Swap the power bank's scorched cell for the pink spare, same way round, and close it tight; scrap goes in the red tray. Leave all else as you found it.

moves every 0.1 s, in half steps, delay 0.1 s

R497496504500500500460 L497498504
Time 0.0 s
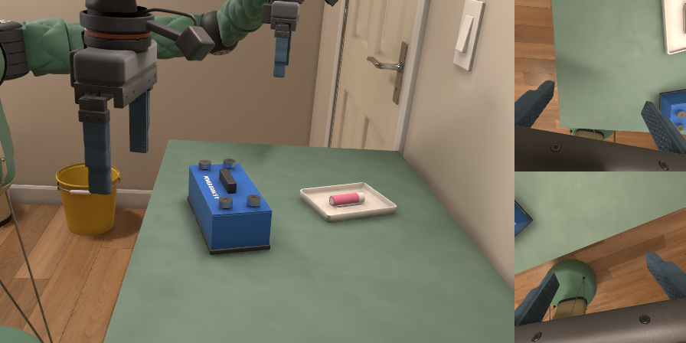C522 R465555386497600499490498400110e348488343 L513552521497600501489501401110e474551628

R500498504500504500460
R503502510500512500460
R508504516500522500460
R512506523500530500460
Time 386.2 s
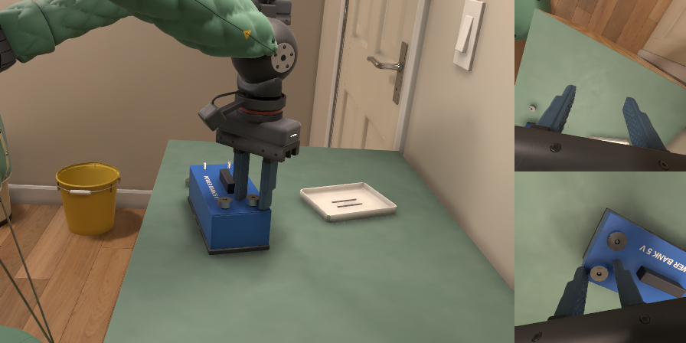C522 R503584435499600503416497555029e404474374 L503553537500600496596501529060e445517649

hold
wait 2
R497496503499496498500
R499496502499478498500
R498496501500454500500
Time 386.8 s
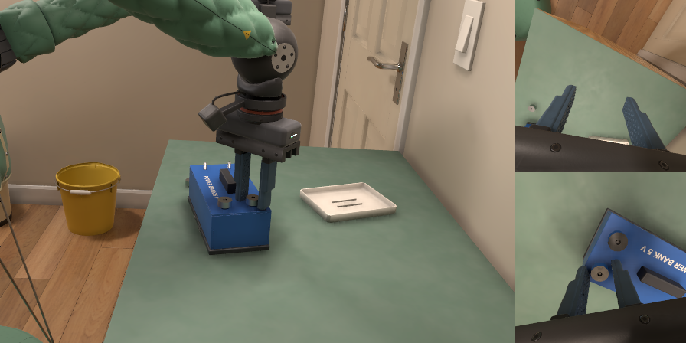C522 R503584435500600503416498554029e404474373 L503553537500600496596501529060e445517649

R498498501498426501500
R498496501500404500500
R496496501500398500500
R499496502500396500500
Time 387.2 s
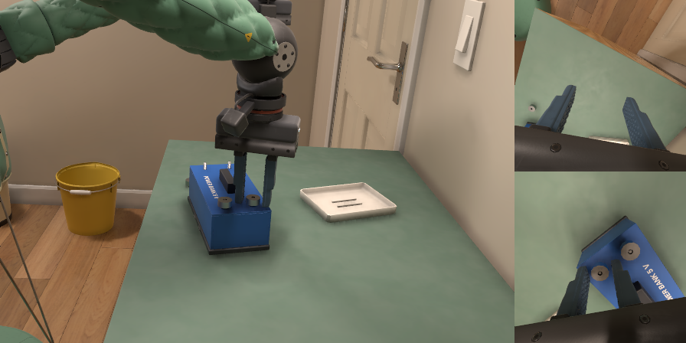C522 R502583435498600502400498505029e405482367 L503553537500600496596501529060e445517649

R499496502500392500500
R499498502500392500500
R497496503500394500500
R496496501500394500500
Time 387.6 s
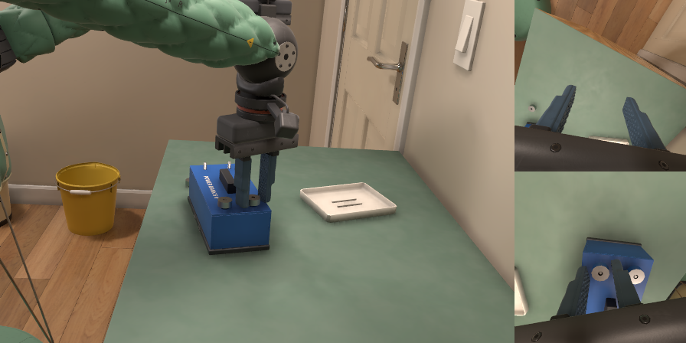C522 R501583433497600501427498432029e406492359 L503553537500600496596501529060e445517649

R496496501500396500500
R498498501500394500500e519542487
R499496502500394500500e520538488
R499498502500394500500e518534491
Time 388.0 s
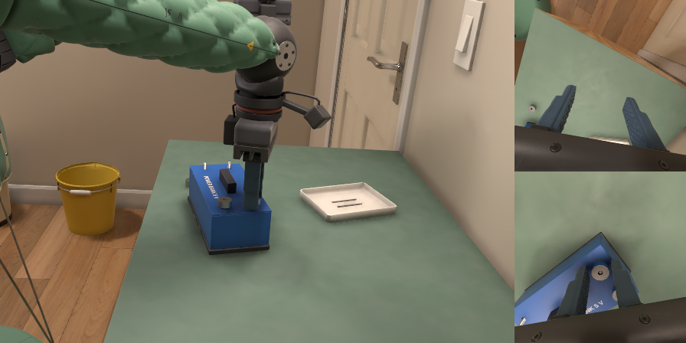C522 R501583431497600498497498400029e407500354 L503553537500600496596501529060e445518649

R497496503500394500500e519528493
R497498503500394500500e517528495
R499498502500394500500e518524497
R499498502500394500500e516524498
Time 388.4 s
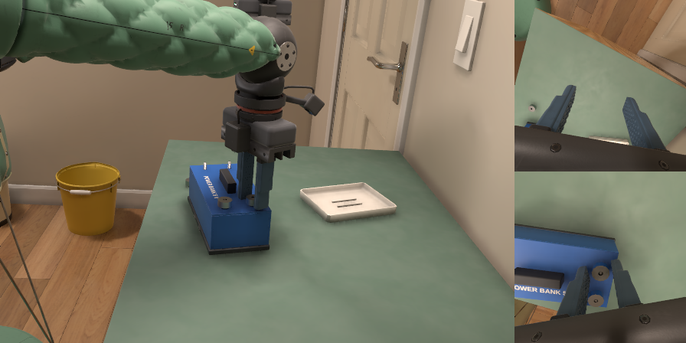C522 R503583431499600497570498429029e408507351 L503553537500600496596501529060e445517649

R499496502499392498500e516522498
R496496501499394498500e516524498
R498494501500394500500e516520498
R498498501500392500500e516520500
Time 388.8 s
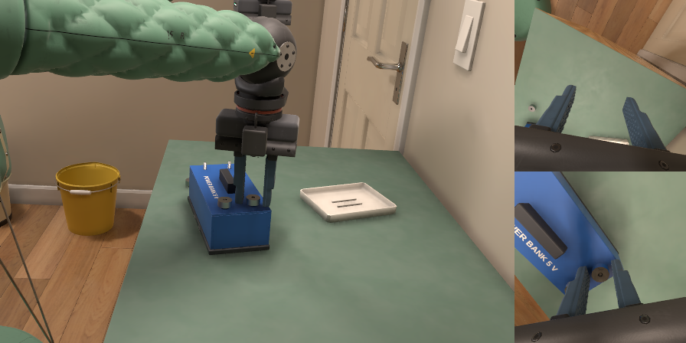C522 R504583431502600498600498500029e409512349 L503553537500600496596501529060e445517649

R498498501500392500500e515520500
R496498501500394500500e515518500
R497496503500394500500e515516502
R497496503500392500500e515516502
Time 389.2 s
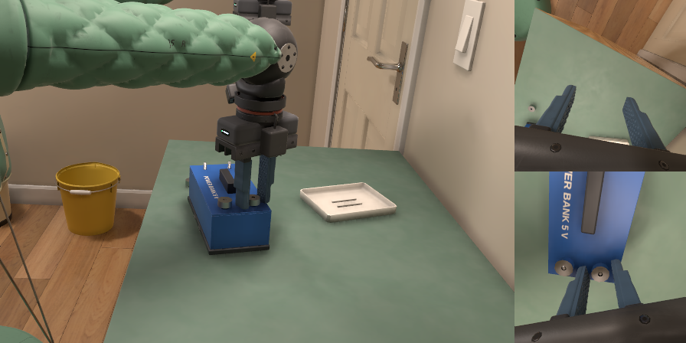C522 R505584432503600500570498572029e409517348 L503553537500600496596501529060e445517649

R498496501500392500500e515518502
R498494501500398500500
R499498502500416500500
R499496502500438500500
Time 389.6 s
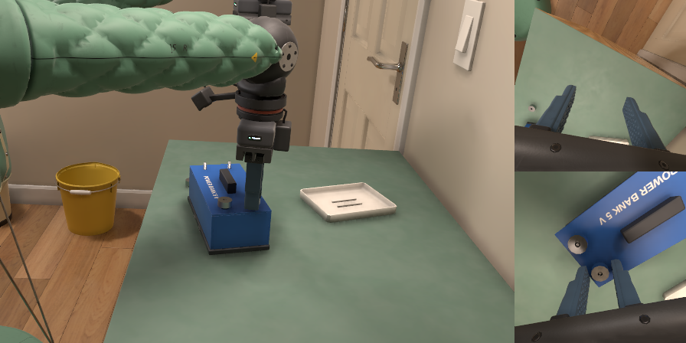C522 R505583434502600502498498600029e410520347 L503553537500600496596501529060e445518649

R498496501500468500500
hold
hold
R497496503499500498494
